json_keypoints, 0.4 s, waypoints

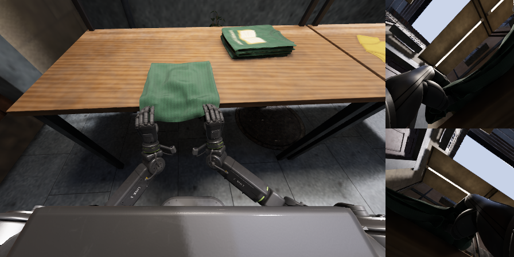R 444 -44 831, 94 24 23, -23 -6 97, 2, tips 13 34 103, 16 48 105, 4 49 104, -11 45 103, -23 44 92. L 435 148 831, 97 7 23, 23 2 -97, 3, tips 13 -32 104, 18 -47 105, 4 -49 105, -11 -45 104, -24 -43 92. Base. Head 0 56. Camera 122 0 1179, 56 0 -83, 0 -100 0
{"right": {"points": [331.5, -73.2, 802.5, 447.0, -43.3, 819.8, 441.9, -44.6, 841.5], "thumb": [12.6, 33.7, 102.8], "index": [15.6, 48.4, 105.0], "middle": [4.0, 48.8, 104.4], "ring": [-10.5, 45.4, 102.9], "little": [-23.4, 44.4, 91.8]}, "left": {"points": [318.8, 139.8, 802.9, 437.9, 148.1, 819.5, 432.5, 147.6, 842.1], "thumb": [13.2, -32.2, 103.7], "index": [18.2, -47.3, 105.2], "middle": [4.3, -48.5, 105.1], "ring": [-10.7, -44.9, 103.5], "little": [-23.6, -43.2, 92.0]}, "base": [0.0, 0.0, 0.000], "head": [0.001, 0.978]}

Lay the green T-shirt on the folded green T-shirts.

{"right": {"points": [361.4, -67.7, 906.8, 472.9, -38.8, 871.8, 477.0, -37.7, 891.4], "thumb": [16.0, 57.6, 90.6], "index": [16.3, 33.2, 98.6], "middle": [4.2, 42.1, 101.3], "ring": [-10.2, 43.1, 102.0]}, "left": {"points": [347.6, 146.9, 907.1, 462.7, 153.5, 872.3, 466.9, 153.7, 891.9], "thumb": [16.2, -59.0, 89.7], "index": [16.6, -31.7, 98.2], "middle": [4.2, -39.9, 100.9], "ring": [-10.2, -41.5, 102.3]}, "base": [0.1, -0.1, 0.000], "head": [0.003, 0.978]}
